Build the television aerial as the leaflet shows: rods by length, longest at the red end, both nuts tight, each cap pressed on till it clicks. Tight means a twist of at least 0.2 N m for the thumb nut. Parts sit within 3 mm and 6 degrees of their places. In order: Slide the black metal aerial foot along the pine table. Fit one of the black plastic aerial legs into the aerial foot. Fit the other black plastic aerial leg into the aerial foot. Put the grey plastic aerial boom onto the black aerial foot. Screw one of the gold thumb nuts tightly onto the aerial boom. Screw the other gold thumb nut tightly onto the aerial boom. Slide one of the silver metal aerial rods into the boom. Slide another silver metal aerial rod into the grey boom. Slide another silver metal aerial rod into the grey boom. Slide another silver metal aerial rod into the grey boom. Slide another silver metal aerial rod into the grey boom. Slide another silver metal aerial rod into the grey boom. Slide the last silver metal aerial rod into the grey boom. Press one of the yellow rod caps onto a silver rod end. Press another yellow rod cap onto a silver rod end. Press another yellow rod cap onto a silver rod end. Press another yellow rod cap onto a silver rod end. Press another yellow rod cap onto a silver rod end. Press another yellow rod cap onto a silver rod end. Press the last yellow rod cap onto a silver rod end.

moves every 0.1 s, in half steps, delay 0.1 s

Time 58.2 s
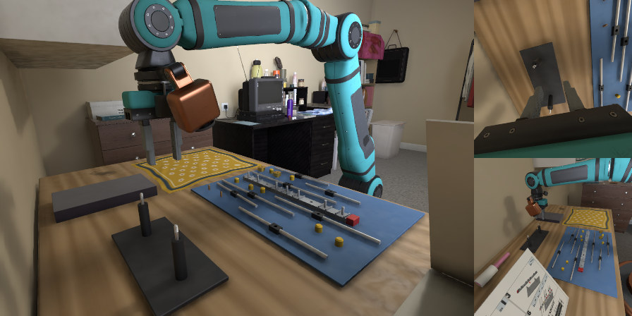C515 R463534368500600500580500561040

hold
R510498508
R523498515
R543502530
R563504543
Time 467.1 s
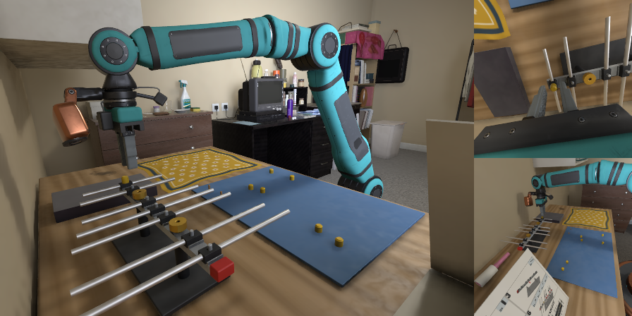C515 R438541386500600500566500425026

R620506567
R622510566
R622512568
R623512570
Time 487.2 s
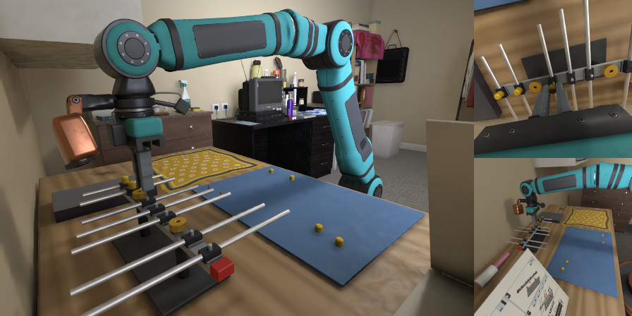C515 R454544360500600500566500425014

hold
hold
R502506499
R502512499
R502512499
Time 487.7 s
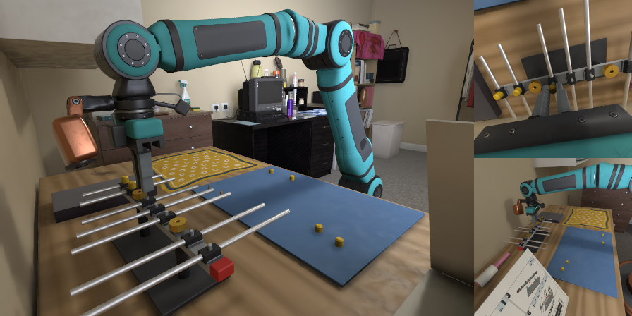C515 R454545360500600500566500425014

hold
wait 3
R502498499
R502500499
R502502499
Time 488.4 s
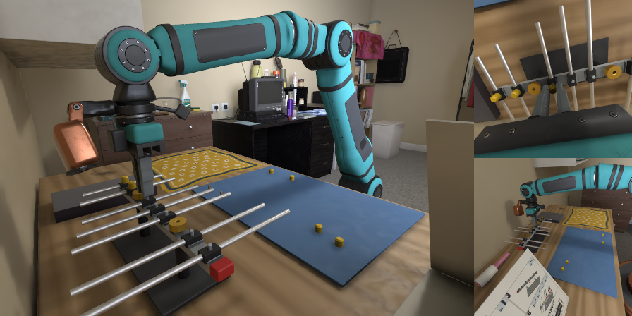C515 R454546360500600500566500425014

R504502499
R504502499
R502502499
R502502499
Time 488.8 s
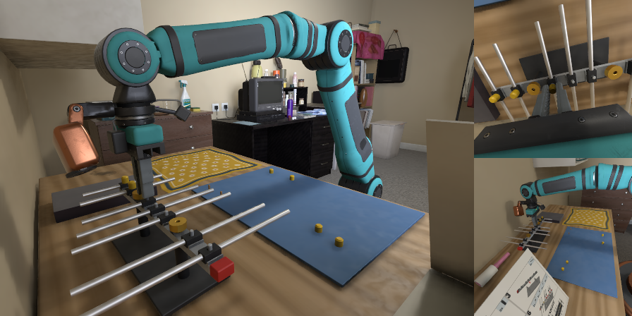C515 R454547360500600500566500425014

R500504500
hold
R502504501
hold
R502506499
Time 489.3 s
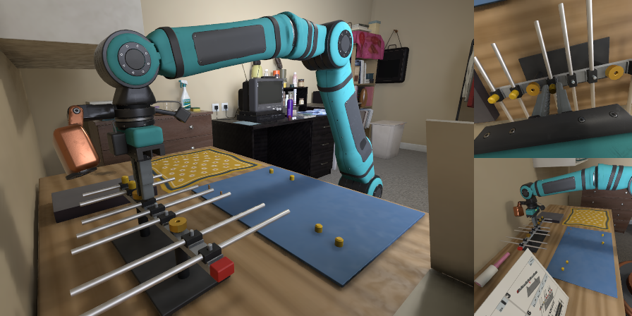C515 R454548360500600500566500425014

R502508499
R502498499
hold
hold
hold
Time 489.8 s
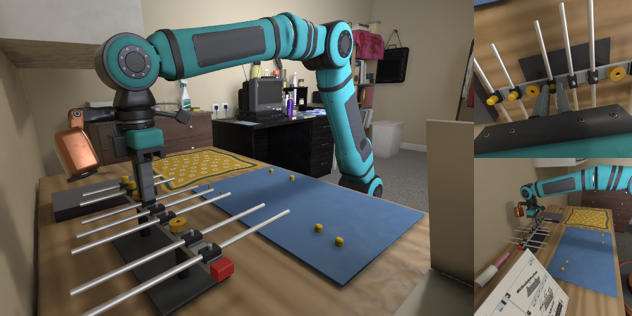C515 R454549360501600501566500425014

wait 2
R500494500
R500496500
R500498500
hold
R502500499
R502502501
R502504501
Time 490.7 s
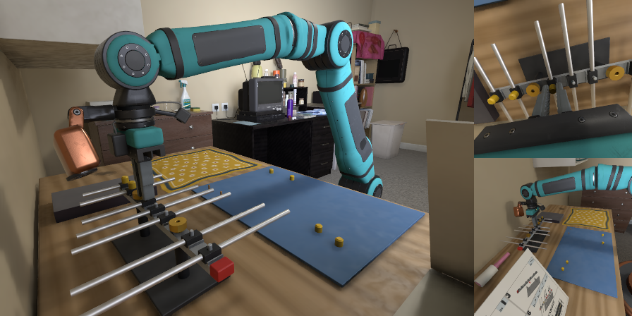C515 R454548360501600500566500425014

R502504501
R502504499
R502504499
R502506499
hold
R502508499
R500510500
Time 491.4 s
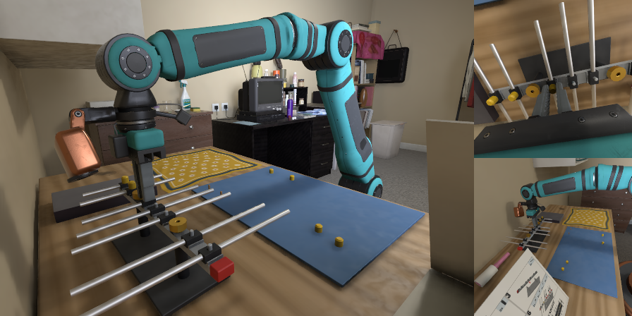C515 R454549360500600500566500425014

R500512500
R500512500
R499514498
R500498500
hold
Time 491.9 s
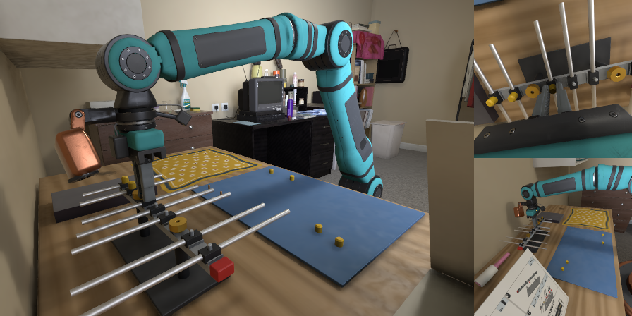C515 R454549360500600500566500425014

hold
hold
hold
hold
R500496500
R500494500
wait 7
R500494500501500502514
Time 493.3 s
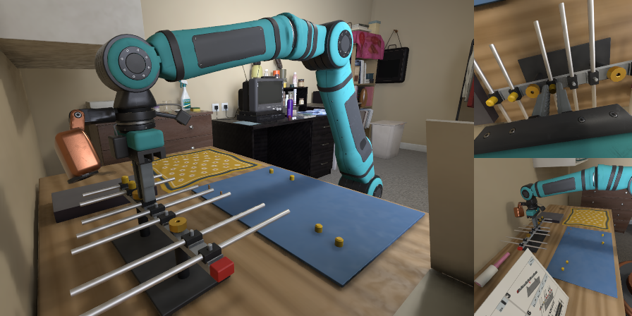C515 R454549360501600500566500425014

R499494498501500502512
R502496499
hold
hold
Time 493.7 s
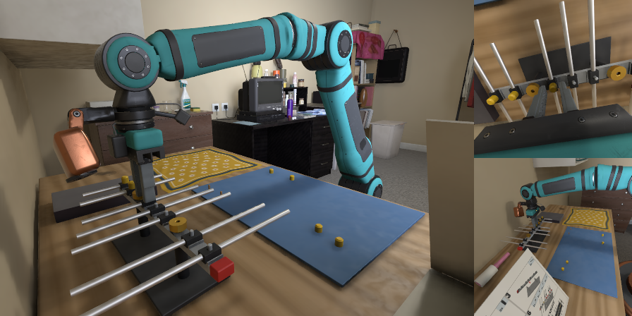C515 R454549360500600501566500425026

hold
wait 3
R502486501
R503474503
R509448510
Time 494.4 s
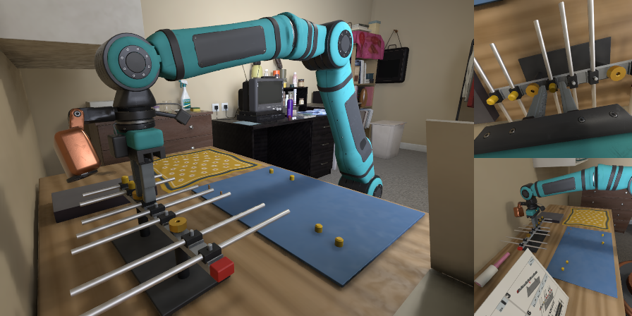C515 R454548360500600501566500425026

R517432524
R539436552
R561456579
R577482601
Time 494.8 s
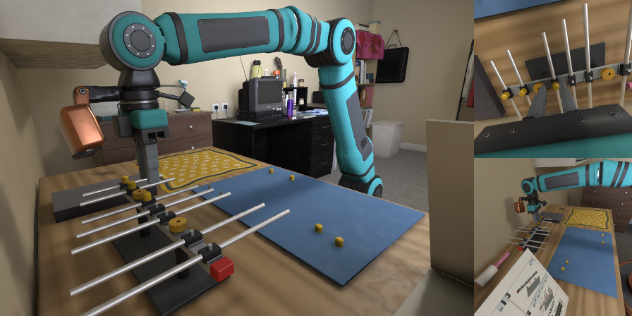C515 R457540364500600501566500425026

R584498612
R586506618
R586508620
R586510620
